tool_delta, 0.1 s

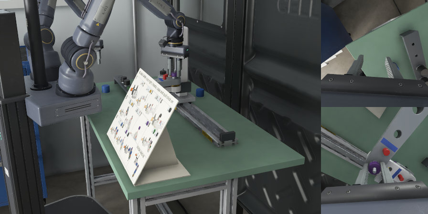R 53 452 1641, -1 100 2, -85 -2 52, 28. L -380 525 2176, 0 100 0, 98 0 -22, 53. Base. Camera 664, -1 34 94, 100 2 0

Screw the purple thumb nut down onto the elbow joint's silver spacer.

R500500500500500534488 L500500500
